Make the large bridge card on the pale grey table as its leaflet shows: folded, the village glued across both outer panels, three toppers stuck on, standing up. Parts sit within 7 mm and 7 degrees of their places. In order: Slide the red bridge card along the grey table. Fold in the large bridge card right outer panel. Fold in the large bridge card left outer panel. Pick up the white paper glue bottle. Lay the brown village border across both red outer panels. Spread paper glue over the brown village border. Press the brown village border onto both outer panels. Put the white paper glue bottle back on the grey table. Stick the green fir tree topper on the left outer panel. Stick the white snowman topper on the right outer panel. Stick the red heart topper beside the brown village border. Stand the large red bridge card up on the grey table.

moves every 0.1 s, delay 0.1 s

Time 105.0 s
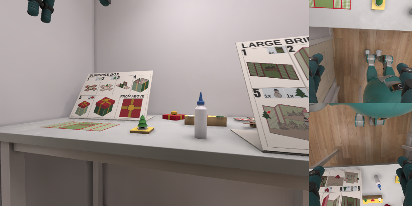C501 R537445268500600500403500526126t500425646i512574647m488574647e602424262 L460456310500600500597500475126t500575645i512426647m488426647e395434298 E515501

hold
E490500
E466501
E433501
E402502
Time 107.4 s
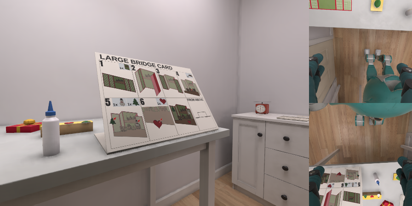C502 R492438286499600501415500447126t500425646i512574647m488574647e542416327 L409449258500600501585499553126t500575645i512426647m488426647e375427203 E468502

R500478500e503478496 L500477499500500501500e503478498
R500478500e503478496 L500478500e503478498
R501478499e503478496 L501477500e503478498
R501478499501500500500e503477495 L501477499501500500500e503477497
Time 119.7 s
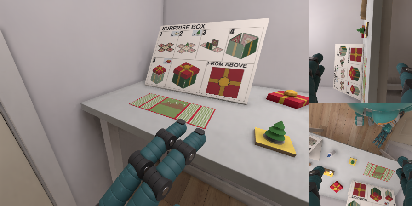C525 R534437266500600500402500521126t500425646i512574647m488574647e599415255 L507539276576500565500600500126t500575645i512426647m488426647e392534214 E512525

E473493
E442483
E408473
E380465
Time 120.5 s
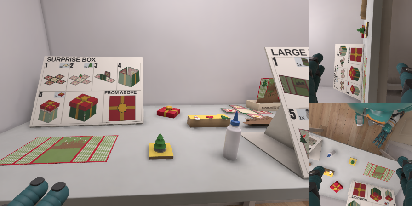C514 R504443279500600500409500458126t500425646i512574647m488574647e562421309 L476545271522500598500600500126t500575645i512426647m488426647e421540152 E467512

E434481
hold
hold
hold
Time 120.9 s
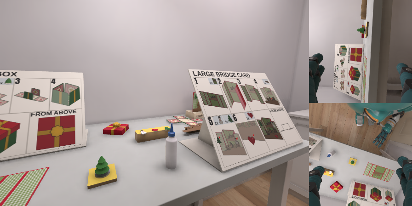C508 R485445280500600500429500429126t500425646i512574647m488574647e528423329 L461547263486500599500600500126t500575645i512426647m488426647e452542132 E455508

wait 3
E501500
E511506
E536520
E569538
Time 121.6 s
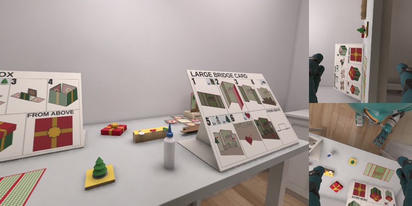C508 R484445280500600500430500428126t500425646i512574647m488574647e527423329 L461547262485500599500600500126t500575645i512426647m488426647e453542132 E455509

E601556
E624569
E633574
E628572
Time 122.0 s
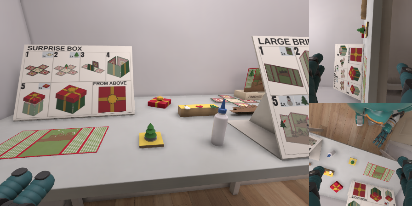C518 R501440282500600500412500453126t500425646i512574647m488574647e557418316 L473542272516500599500600500126t500575645i512426647m488426647e426537150 E476520

E609561
E577543
hold
hold
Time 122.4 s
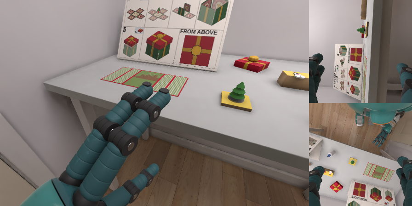C535 R527433273500600500400500505126t500425646i512574647m488574647e592411273 L498535279565500576500600500126t500575645i512426647m488426647e394530199 E506537

hold
hold
hold
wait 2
R498502504500503500500t500507500i500493500m500493500
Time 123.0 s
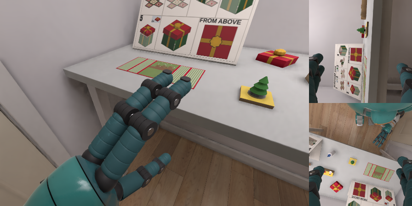C538 R532435270500600500401500513126t500425646i512574647m488574647e597413266 L503537278570500571500600500126t500575645i512426647m488426647e394532207 E508538

R497504509500506500500t500512500i500488500m500488500e499497498
R495508515500509500500t500511500i500489500m500489500e499494495
R493510519500511500500t500509499i500490499m500490499e498493495
R491514524500514500500t500507500i500489500m500489500e495494498
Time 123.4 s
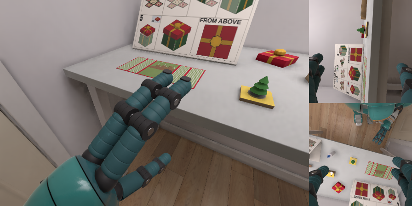C538 R530437275500600500403500523109t500436646i512562647m488562647e596411264 L504537278570500571500600500126t500575645i512426647m488426647e394532207 E508538

R490516527500517500500t500506500i500489500m500489500
R490518528500518500500t500506500i500488500m500488500
R490519527501517500500t500506500i500489500m500489500
R491520526501517500500t500507500i500489500m500489500
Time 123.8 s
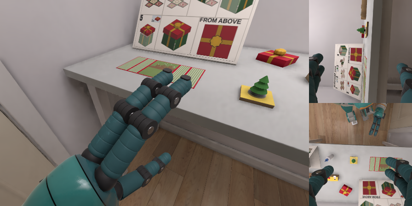C538 R526444287500600499411501546088t500444646i512549647m488549647e592412268 L504537278570500571500600500126t500575645i512426647m488426647e394532207 E508538

R490521525501517501500t500508500i500488500m500488500
R490522525501517501500t500509500i500488500m500488500
R491522525500517500500t500509500i500488500m500488500e490504509
R491523524500517500500t500509500i500495500m500495500
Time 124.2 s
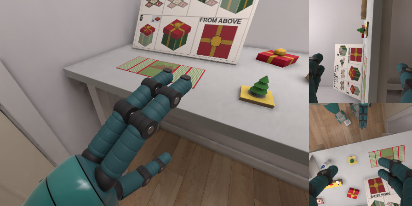C538 R521454298500600500426500568066t500453646i512536647m488536647e588414272 L504537278570500571500600500126t500575645i512426647m488426647e394532207 E508538

R491524524501517500500t500509500i500495500m500495500
R492526523501517500500t500511500i500496500m500496500
R492525523500517500500i500499500m500499500
R492526523500517500500t500508498i500492498m500492498
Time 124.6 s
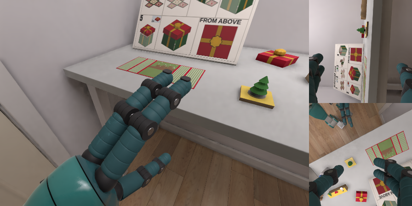C538 R518465308500600500446500584049t500464646i512530647m488530647e583418277 L504537278570500571500600500126t500575645i512426647m488426647e394532207 E508538

R493527523501517500500t500503500i500499500m500499500
R493528523501518500500t500507499i500495499m500495499
R493528522501517501500t500516496i500489497m500489497
R493529521500517501500t500501500i500501500m500501500
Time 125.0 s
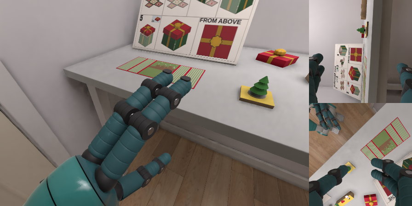C538 R514476318501600500470500595038t500471645i512526646m488526646e578424282 L504537278570500571500600500126t500575645i512426647m488426647e394532207 E508538

R493529521500517500500i500504501m500504501
R493530522500517500500
R493530521501517500500
R494530520501517500500
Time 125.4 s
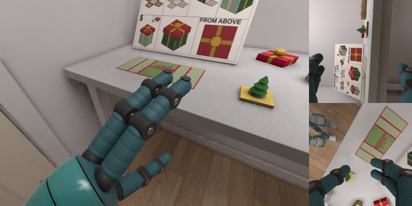C538 R511489327500600499495501600039t500472645i512527646m488527646e572431287 L503537278570500571500600500126t500575645i512426647m488426647e394532207 E508538

R494531520501517500500
R494531520501517500500
R494532520500517500500
R494532520500517500500e482518507
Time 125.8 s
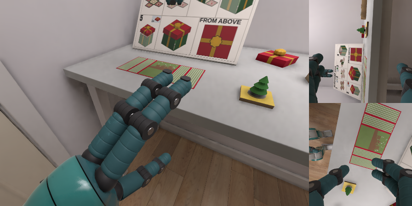C538 R509501335500600500518500598040t500471645i512528647m488528647e568437290 L503537278570500571500600500126t500575645i512426647m488426647e394532207 E508538

R494533519501515500500
R495535518501512500500
R495536517501509501500
R496535515500507500500
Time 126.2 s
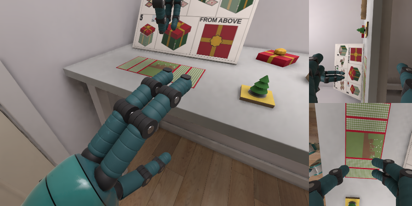C538 R506515343500600500540500592040t500471645i512528647m488528647e560446293 L504537278570500571500600500126t500575645i512426647m488426647e394532207 E508538

R496531513500506500500
R497524509501504500500
R498517506501503500500e491509500
R499508503
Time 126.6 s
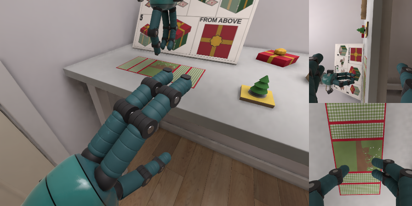C538 R505529349500600500548500588040t500471645i512528647m488528647e552457294 L504537278570500571500600500126t500575645i512426647m488426647e394532207 E508538

hold
R500500500
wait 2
R500501501
R500502501
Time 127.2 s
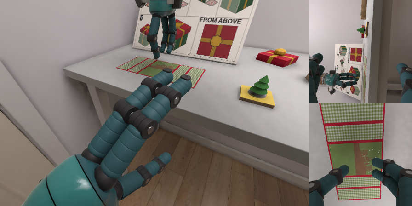C538 R504531350500600500549500587040t500471645i512528647m488528647e551457294 L503537278570500571500600500126t500575645i512426647m488426647e394532207 E508538

R501504500
R501506500
R501508500
R501508500
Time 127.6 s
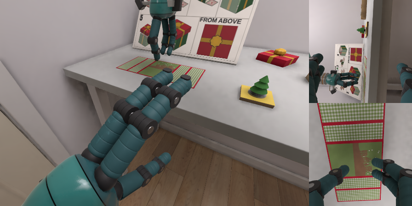C538 R505533350500600500549500587040t500471645i512528647m488528647e551459294 L504537278570500571500600500126t500575645i512426647m488426647e394532207 E508538

R501508500
R501508501
R500508501
R500508500
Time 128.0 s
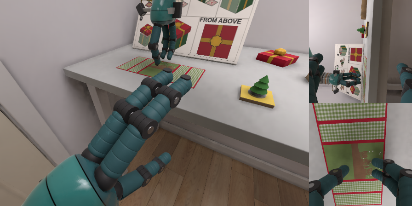C538 R505536350500600500549500587040t500471645i512528647m488528647e551461294 L504537278570500571500600500126t500575645i512426647m488426647e394532207 E508538

R500508500
R501507500
R500505500
R500503500
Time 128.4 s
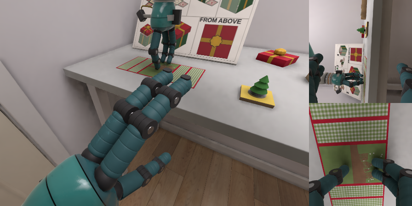C538 R505540350500600500549500587040t500471645i512528647m488528647e551463294 L504537278570500571500600500126t500575645i512426647m488426647e394532207 E508538

hold
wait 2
R500501499
R500501497
R500501495
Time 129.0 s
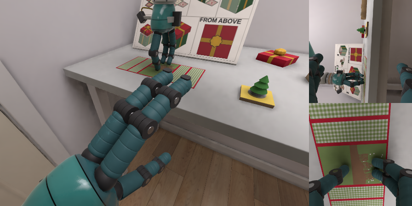C538 R505540350500600500549500587040t500471645i512528647m488528647e551463294 L503537278570500571500600500126t500575645i512426647m488426647e394532207 E508538

R499501494
R499502493
R499502492
R500502492
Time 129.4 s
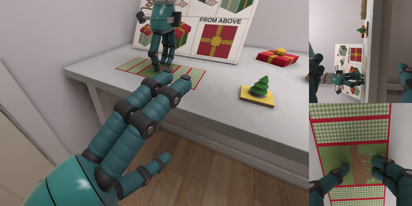C538 R505540347500600501549499587040t500471645i512528647m488528647e554461294 L503537278570500571500600500126t500575645i512426647m488426647e394532207 E508538

R500502493
R500502495
R500502496
Rm500499500
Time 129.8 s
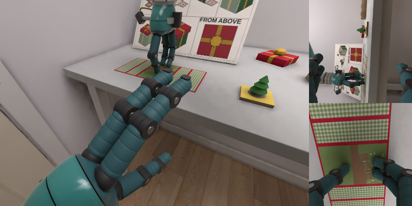C538 R505540345500600501549499587040t500471645i512528647m488529647e555460294 L504537278570500571500600500126t500575645i512426647m488426647e394532207 E508538

Ri500499500
hold
Rt500499501
hold
R500501497
R500502495
R500502492e504495499
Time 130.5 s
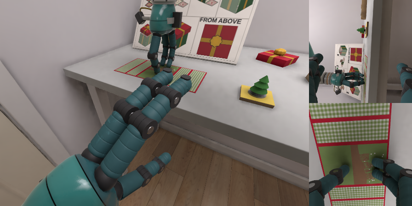C538 R505540344500600500549500587039t500472646i512528647m488528647e556460294 L504537278570500571500600500126t500575645i512426647m488426647e394532207 E508538

R500502490
R500502488
R500502487t500498500
R500502487
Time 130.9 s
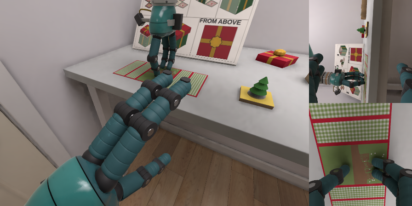C538 R504540341500600500549500587039t500472646i512528647m488528647e558459294 L503537278570500571500600500126t500575645i512426647m488426647e394532207 E508538

R500502486t500497500
R499502486
R499502486i500501500
R499502486
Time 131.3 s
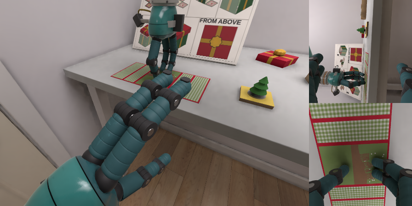C538 R504540334500600501549499587040t500471645i512528647m488528646e562456294 L503537278570500571500600500126t500575645i512426647m488426647e394532207 E508538

R500502486
R500502486e504494499
R500502486
R499502486
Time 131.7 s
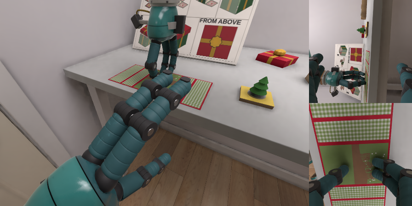C538 R504540329500600501549499587041t500470645i512528646m488528646e564454293 L504537278570500571500600500126t500575645i512426647m488426647e394532207 E508538

R499502486
R500502486t500499501i500499501
R501502486
R500502486
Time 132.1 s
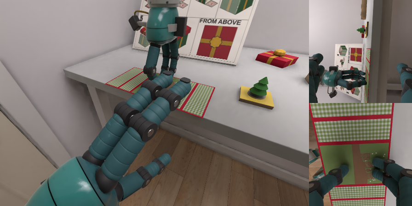C538 R504541323500600501549499587041t500470645i512529647m488528646e566452293 L503537278570500571500600500126t500575645i512426647m488426647e394532207 E508538

R500502486i500499500
R500503487t500499500
R500503489i500498499
R500502492t500499500
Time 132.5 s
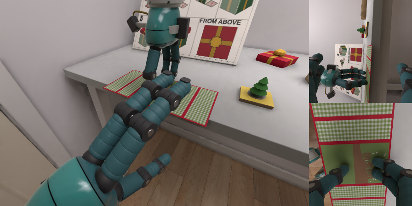C538 R504541318500600501549499587041t500471646i512529647m488528646e567451293 L503537278570500571500600500126t500575645i512426647m488426647e394532207 E508538

R500502494
R500502496
hold
Ri500501500
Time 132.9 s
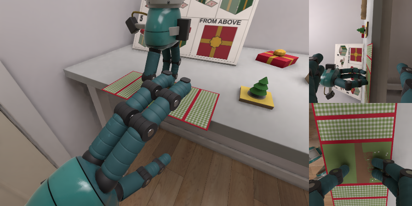C538 R503541316500600500549500587040t500471645i512527646m488528646e567451292 L503537278570500571500600500126t500575645i512426647m488426647e394532207 E508538

hold
Rm500501500
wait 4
Ri500500501
Rm500501501 Lt500497500i500503500m500503500
L501501500500499500500t500488500i500512500m500512500
L503503499500498500500t500488500i500512500m500512500
L506505499500496500500t500489500i500511500m500511500
R501503500 L507507500500495500500t500493500i500511500m500511500
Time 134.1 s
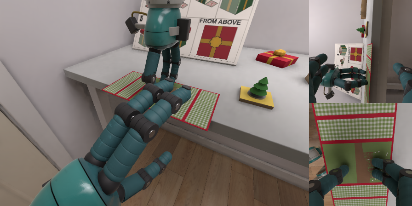C538 R503541316500600500549500587040t500471646i512528647m488528647e567451293 L504538278569500573500600500110t500564646i512437647m488437647e397534205 E508538

L509507500500494500500t500494500i500511500m500511500
L510508500500492500500t500495500i500511500m500511500
Ri500501500 L510508502500492500500t500494500i500511500m500511500
Rm500501500 L509507503499492500500t500493500i500511500m500511500
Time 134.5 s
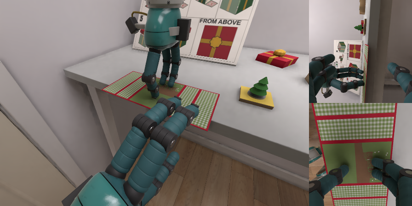C538 R503541316500600500549500587040t500470646i512528647m488528647e568451293 L508541278562499578500600501092t500557646i512448647m488448647e403536201 E508538

L509506503499492500500t500492500i500511500m500511500
L509505503500493500500t500491500i500511500m500511500
L508503505500494500500t500491500i500512500m500512500
L507503507500496500500t500491500i500512500m500512500
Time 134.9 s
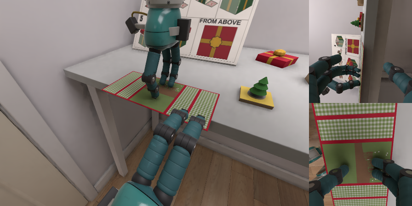C538 R503541316500600500549500587041t500470646i512528647m488528647e568451293 L512544280552500585500600500069t500548646i512462647m488462647e415540198 E508538

L506503507500498501500t500492500i500512500m500512500
Rt500500501 L505502507t500490500i500512500m500512500
Rt500501500 L504501506t500489500i500506500m500506500
Rt500501500 L503500505t500488500i500506500m500506500
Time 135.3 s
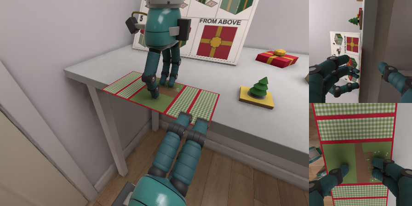C538 R503541316500600500549500587040t500471646i512528647m488528647e568451293 L514545283549500587500600500044t500537646i512476647m488476647e419541199 E508538

Rt500500499 Lt500487500
Lt500496499i500505499m500505499
L500501500t500488496i500511497m500511497
Lt500497499i500501499m500501499
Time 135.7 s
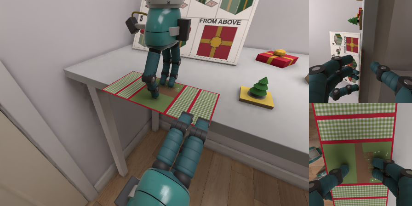C538 R503541316500600500549500587040t500471645i512528646m488528646e568451293 L515545284549500587500600500028t500526646i512480647m488480647e419541199 E508538

Lt500489497i500505498m500505498
L501500501t500501501i500494501m500494501
Rt500500501 L501500502t500501501
Ri500501501 L502500503t500504502
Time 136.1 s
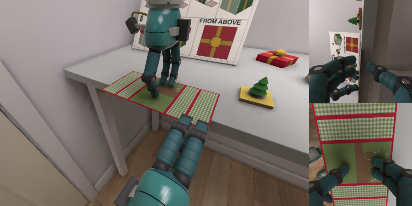C538 R503541316500600501549499587040t500471645i512528646m488528646e568451293 L515545284549500587500600500016t500518643i512484645m488484645e419541199 E508538

L503500504i500498501m500498501
L503500505
L503500506
L503501506
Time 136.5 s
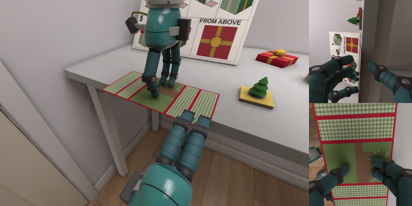C538 R503541316500600500549500587040t500471646i512528647m488528647e568451293 L516545286549500587500600500025t500522645i512480647m488480647e421542201 E508538

Ri500502500 L503501506
L503501505
Rm500499500 L503500505
Rt500499500 L502500504
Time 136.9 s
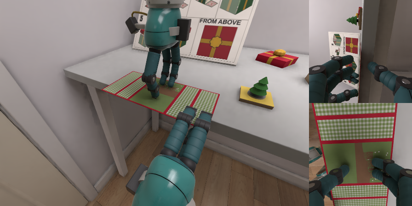C538 R503541316500600500549500587040t500471646i512528647m488528647e568451293 L517545288549500587500600500025t500522645i512480647m488480647e423543202 E508538

L501500503
Ri500501501
hold
hold
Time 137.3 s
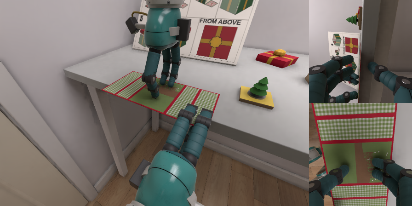C538 R503541316500600500549500587040t500471645i512528647m488528647e568451293 L518545289549500587500600500025t500522645i512480647m488480647e423543203 E508538

Lt500495500i500505500m500505500
hold
Lt500495500i500505500m500505500
Lt500495500i500505500m500505500
Ri500501500 Lt500495500i500505500m500505500
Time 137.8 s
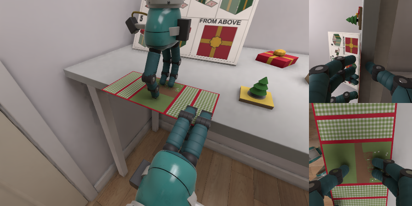C538 R503541316500600501549500587040t500471645i512528647m488528647e568451293 L518545289549500587500600500015t500517645i512484647m488484647e423543203 E508538

Rm500500501 Lt500495500i500505500m500505500
Lt500495500i500505500m500505500
Lt500495500i500505500m500505500
Rm500501500 Lt500495500i500505500m500505500
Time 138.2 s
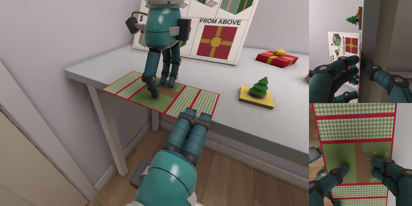C538 R504541316500600501549499587041t500471645i512529647m488528647e568451293 L518545289549500587500600500002t500510645i512490647m488490647e423543203 E508538

Ri500499500 Lt500495500i500506500m500506500
Lt500497499i500503499m500503499
L500501500t500492495i500507496m500507496
Lt500487492i500510494m500510494
Li500511494m500511494
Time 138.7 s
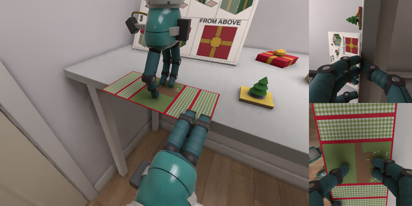C538 R504541316500600500549500587041t500471645i512529647m488528646e568451293 L518545289549500587500600500000t500507644i512493646m488493646e423543203 E508538

Lt500487494i500511495m500511495
Lt500488494
hold
L500500500
L500498500
Ri500498500 L500497500
L500496500
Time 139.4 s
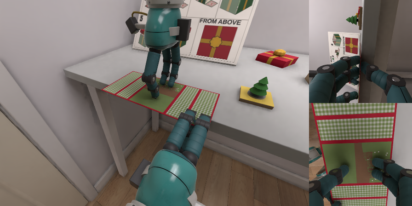C538 R504541316500600500549500587041t500471645i512529646m488528646e568451293 L518544289549500587499600500000t500506644i512493646m488494646e423543203 E508538

L499496500
Rt500501500 L499496500
Rm500502501 L499496500
L499496500
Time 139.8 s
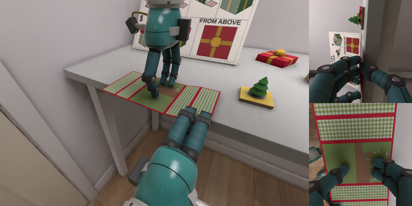C538 R503541316500600500549500587041t500471645i512528646m488528646e568451293 L518543289549500587500600500000t500506644i512493646m488494646e423543202 E508538

L499496501
L498496501
L498496501
L498497501
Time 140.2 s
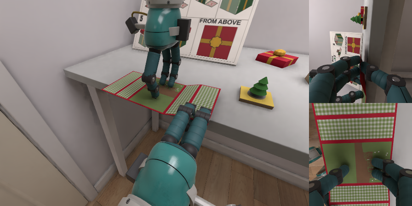C538 R503541316500600500549500587040t500471645i512527646m488528647e567451293 L517541290550500587500600500000t500506644i512493646m488494646e423543202 E508538

L498497501
L498497501
L498497501
L498497501
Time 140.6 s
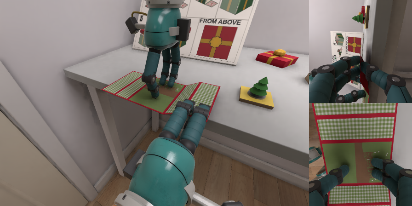C538 R503541316500600500549500587039t500471645i512527646m488528647e567451293 L516540290550500587500600500000t500506644i512493646m488494646e423543201 E508538

L498497501
Ri500500501 L497497501
Ri500501501 L498498501
L499499501
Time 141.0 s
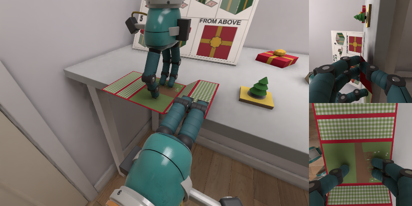C538 R503541316500600500549500587039t500471645i512527647m488528647e567451293 L515538290550500587500600500000t500506644i512493646m488494646e422543201 E508538

hold
Ri500501500m500503500
hold
Rt500499500 L499499500
